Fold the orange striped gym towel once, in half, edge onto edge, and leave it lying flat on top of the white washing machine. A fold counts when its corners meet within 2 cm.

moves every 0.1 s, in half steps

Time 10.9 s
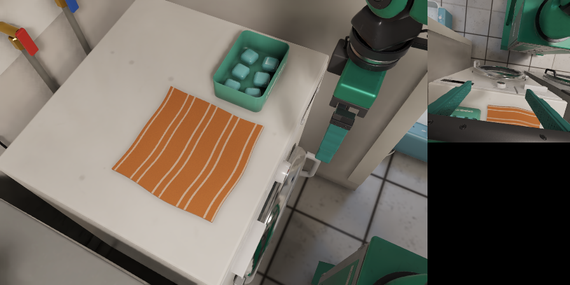C562 R547632326500600500453500411128e595526239

R502498498500500500494
R492498502500494500500
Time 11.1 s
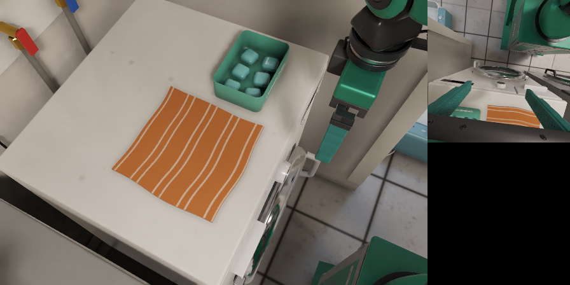C562 R546632326500600500454500411128e595526239

R474498506498488500482
R453500511498478500500
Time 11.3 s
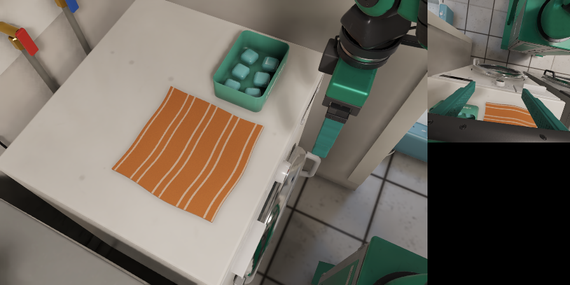C562 R543632327500600499459499409110e593526241

R437502516498470500489
R427504518496466498500
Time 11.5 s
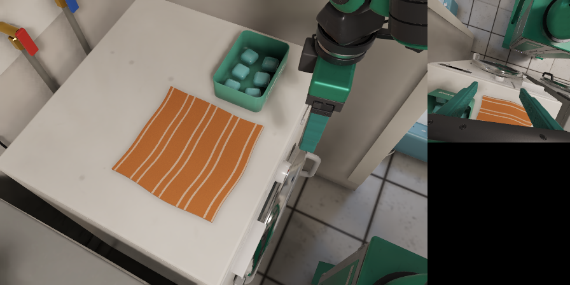C562 R535633329501600498470499405099e590525245

R423506517496464498488
R425508517496464500500
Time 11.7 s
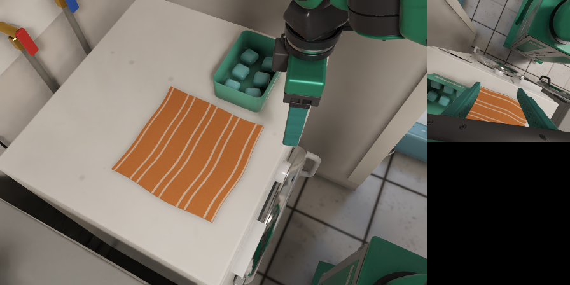C562 R527633331502600497483497401087e584525251

R425510519498464500489
R425514519498466500500
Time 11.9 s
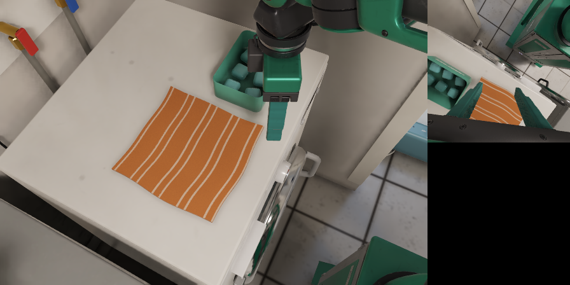C562 R519635333503600496496496400076e578525257

R427514518496466500488
R427518518496464500500
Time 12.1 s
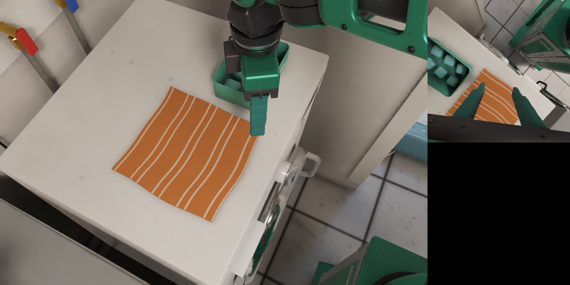C562 R511636335504600494509494401064e572526262

R427520518496464500489
R429520516498464502500
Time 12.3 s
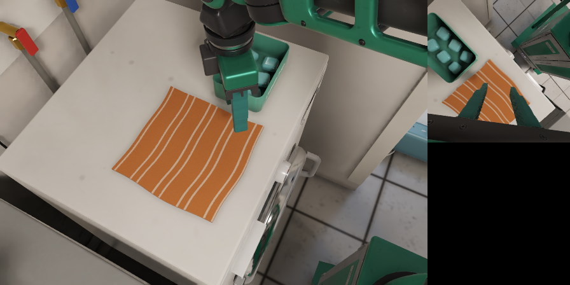C562 R503639337505600494522493403053e566528267

R429522518498464502491
R431524516496466500500
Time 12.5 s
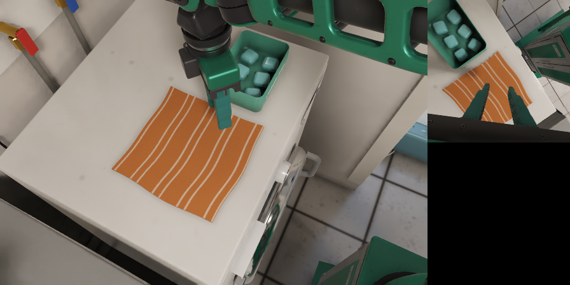C562 R497641339505600494532492405044e560529271

R429530518496464500500
R429532518498464500500
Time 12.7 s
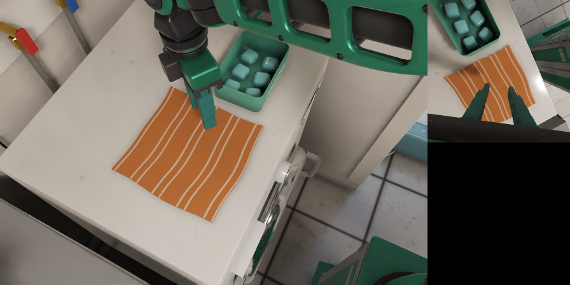C562 R488645341507599492547490412044e553532276

R431532518498464500500
R433534516496466500500
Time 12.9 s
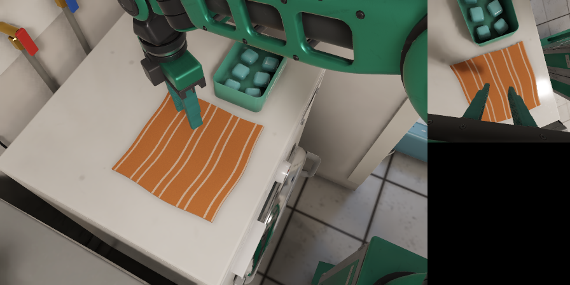C562 R482648343509599492555489417044e546535280

R433536516496466500500
R437538516498464500500
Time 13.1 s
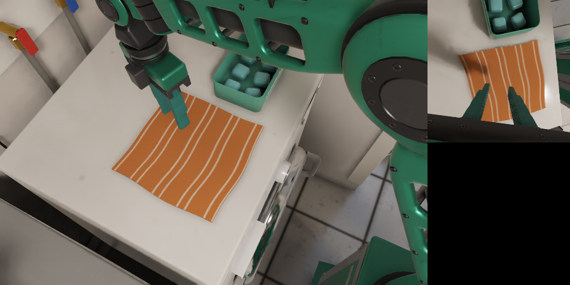C562 R473653345510599492567487427044e539539284

R437540516498464500500
R441540516498466500500
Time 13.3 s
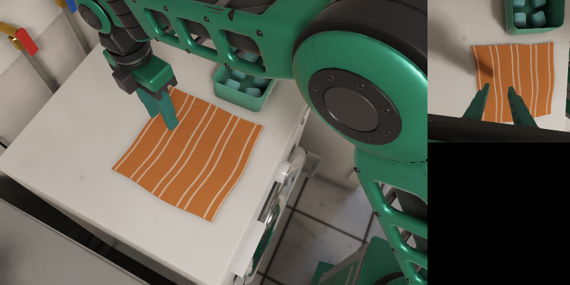C562 R466657347512599492576486437044e532544287

R449538513498470500500
R460530508498476502500
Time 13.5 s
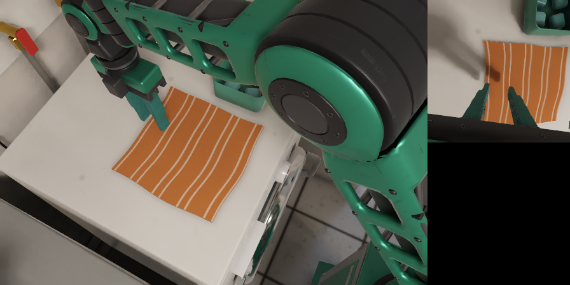C562 R461661348513599492583485446044e526548289

R468524508498482502500
R482514505500490502500
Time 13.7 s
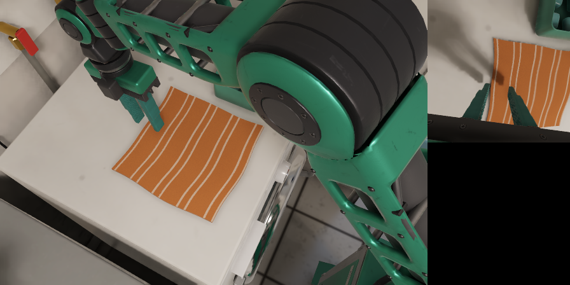C562 R458664349513599492586485451044e523551291

R494506500500496500500
hold
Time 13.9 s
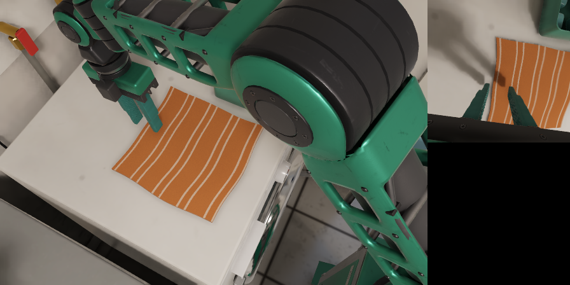C562 R457664349513599493586485451044e522552291

hold
hold
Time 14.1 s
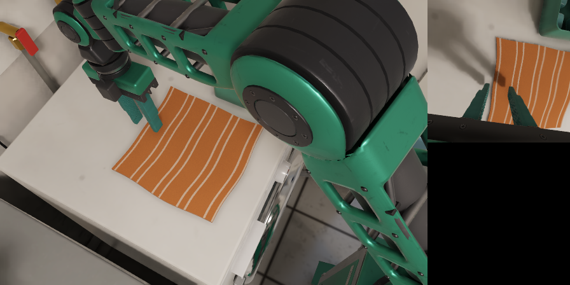C562 R457664349513599492586485451044e522552291

hold
hold
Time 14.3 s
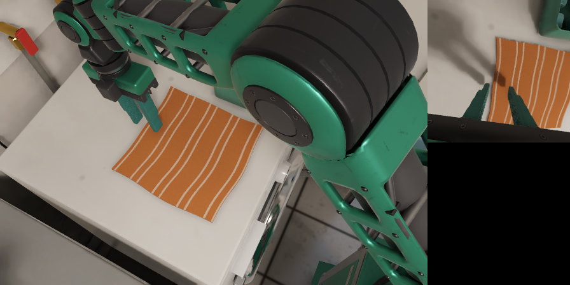C562 R457664349513599492586485451044e522552291

R504496498
hold
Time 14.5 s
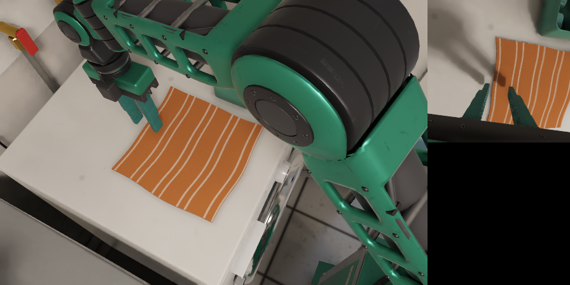C562 R458664349513599492586485451044e522552291

R504496500
hold
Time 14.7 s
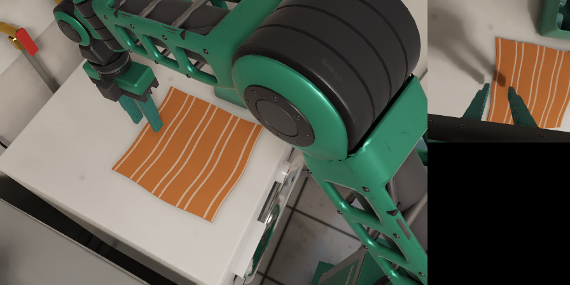C562 R458664349513599492586485451044e522551291

hold
R502498498
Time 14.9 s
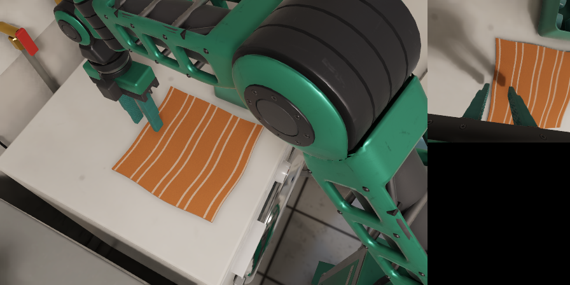C562 R458664349513599492586485451044e522551291

R502502498
R504508498500498500500
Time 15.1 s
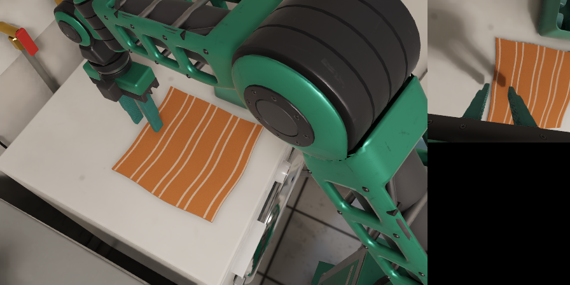C562 R458664349513599492586485451044e522552291

R504510498
R504510498
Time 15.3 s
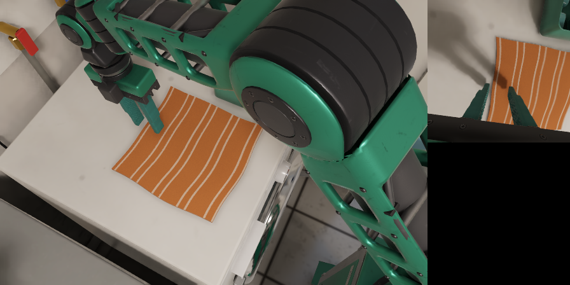C562 R458666349513599493586485452044e522552291

R504510498
R504510500
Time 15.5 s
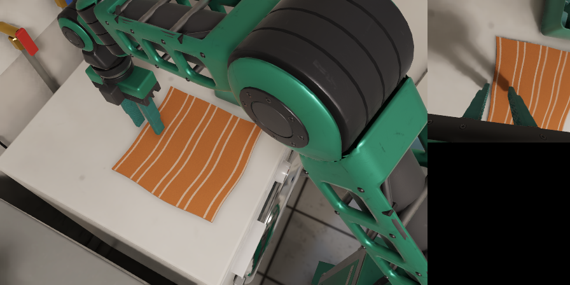C562 R458667349513599492586485452044e521552291

R502510500
R502510500502500502500
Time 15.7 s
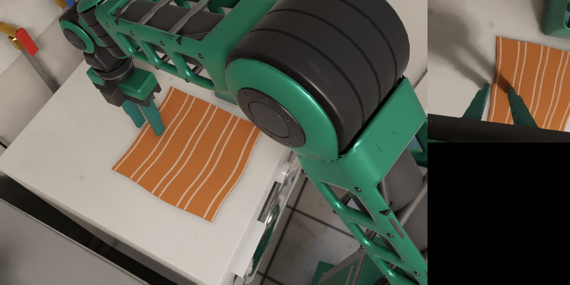C562 R458668349513599492586485452044e521553291

R502510498
R502498498500500500500
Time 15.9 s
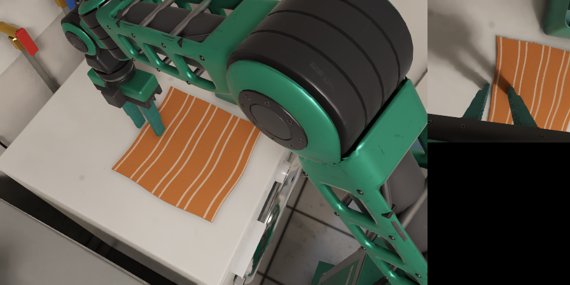C562 R458668349512599493586486452044e521552291

hold
hold
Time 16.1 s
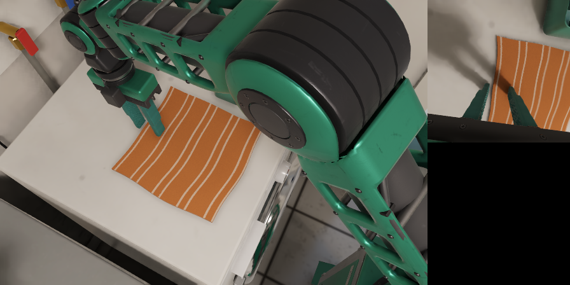C562 R458668349513599493586486452044e521552291

hold
hold
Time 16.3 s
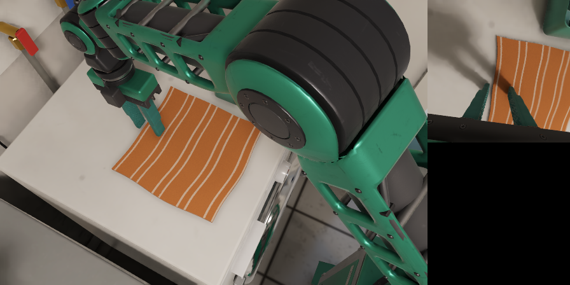C562 R458668349513599493586485452044e521552291

hold
R512498493
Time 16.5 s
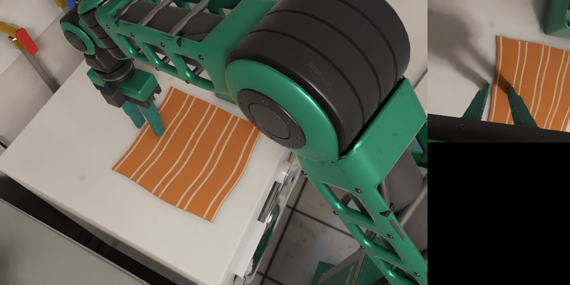C562 R458668349513599493586486452044e521552291

R521496489
R523486487
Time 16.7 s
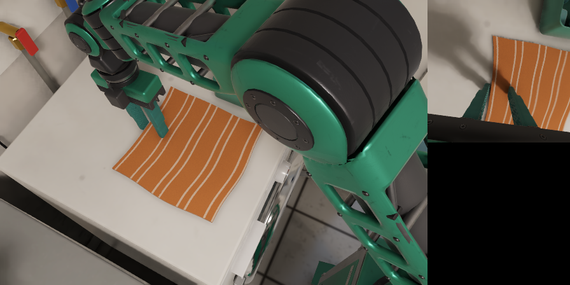C562 R461668348513599493586485452044e522551290

R517474489
R515466491
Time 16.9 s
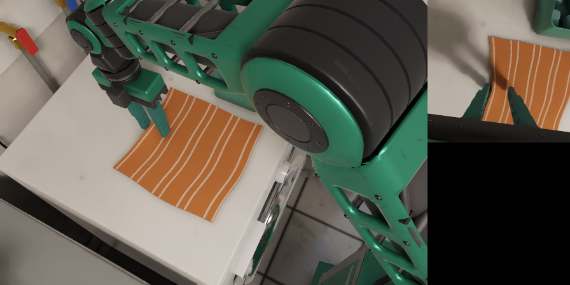C562 R462665347513599493586486452044e524549289

R517468491
R517476491
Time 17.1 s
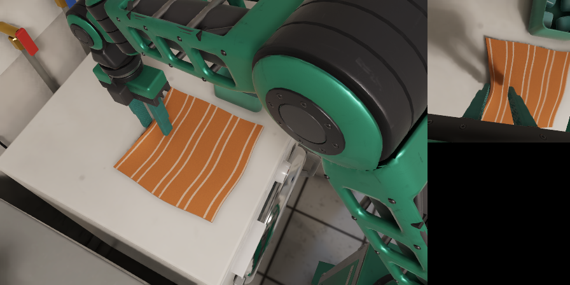C562 R464662346513599493586486452044e526548287

R515488491500500502494
R512506493504500506500
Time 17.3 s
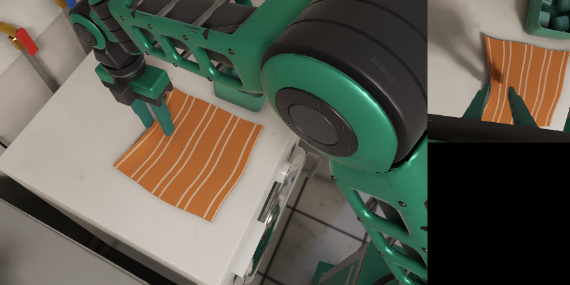C562 R465662345512599493587487452044e527546286

R508518498507500512484
R502526500509500515500
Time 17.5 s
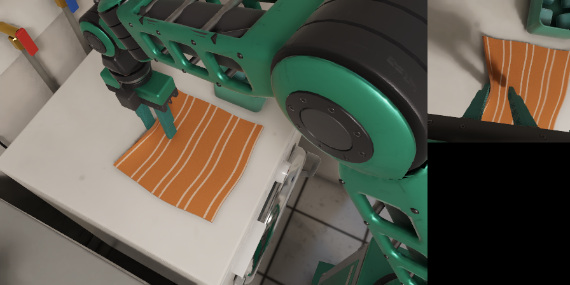C562 R465665345507600496587492451030e529545284

R498520502509500515470
R494510500507500512500
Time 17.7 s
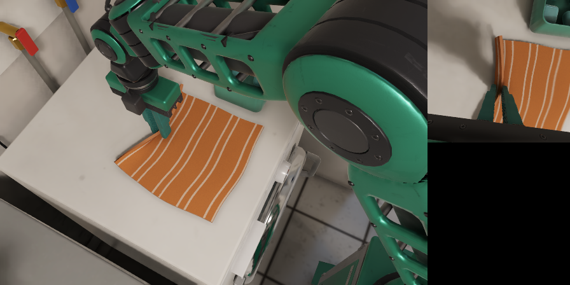C562 R465667345502600499587498451014e530543283

R492504504504500506493
R492498504502500504493
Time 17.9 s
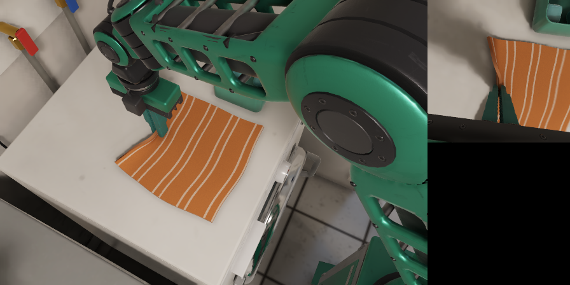C562 R464667346500600500587500451005e531543283

R494496502500500502495
R498496502
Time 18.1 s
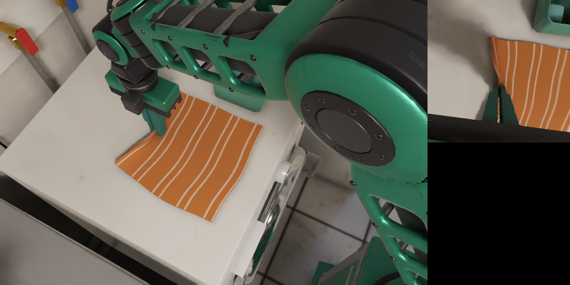C562 R463667346500600500587500451005e531543283

hold
hold
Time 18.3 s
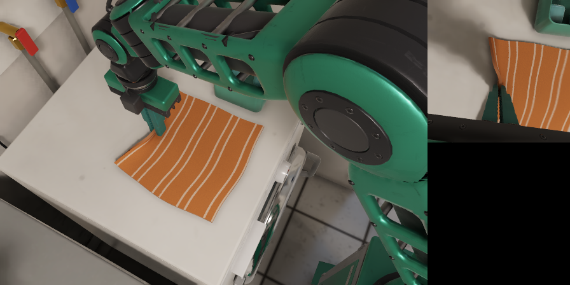C562 R463667346500600500587500451003e530543283

hold
hold
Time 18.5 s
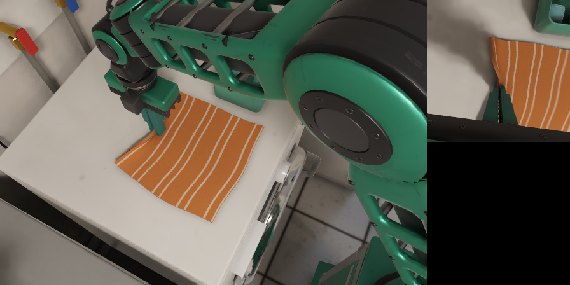C562 R463667346500600500587500451003e530543283

hold
hold
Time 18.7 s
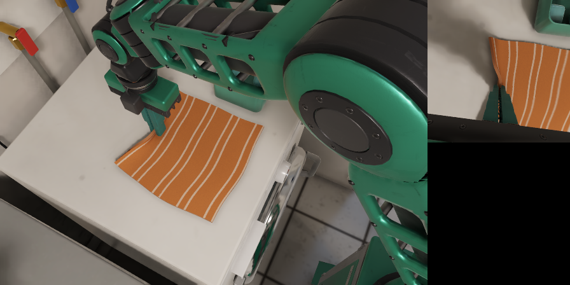C562 R463667346500600500587500451003e531543283

hold
R506484496504500506500
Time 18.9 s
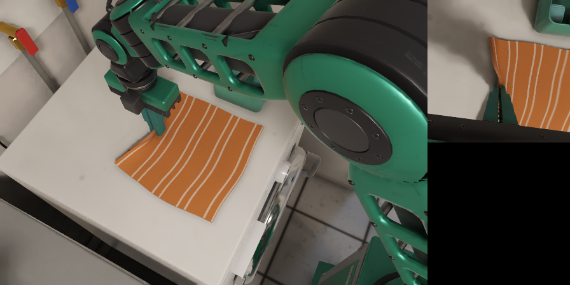C562 R463667346499600500587501451003e530543283

R514470493509500513500
R525462486511500521500
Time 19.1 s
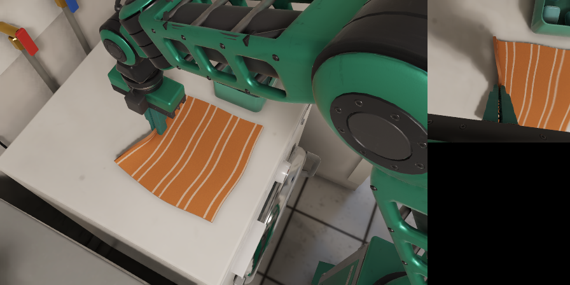C562 R464664346495600503587506451003e534540280

R539468478513500523500
R558474468513500523500
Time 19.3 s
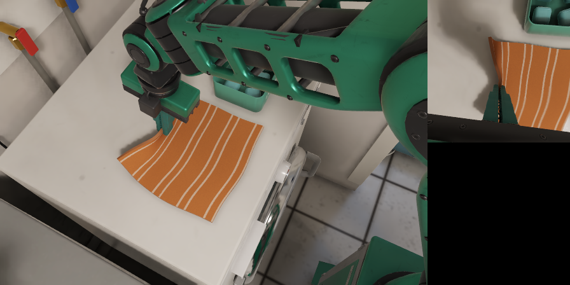C562 R469660343485598509586517452003e542536276

R572482460513500523500
R582492457511500523500
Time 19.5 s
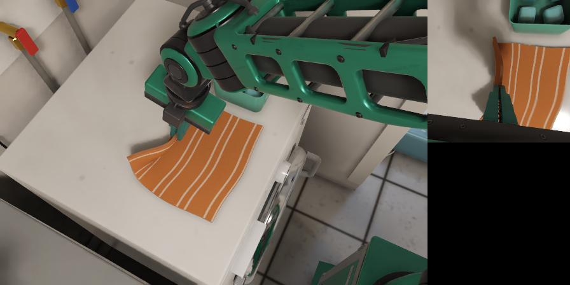C562 R477659338476596513584527453003e553531270

R583500455511500519500
R587506453509500517500
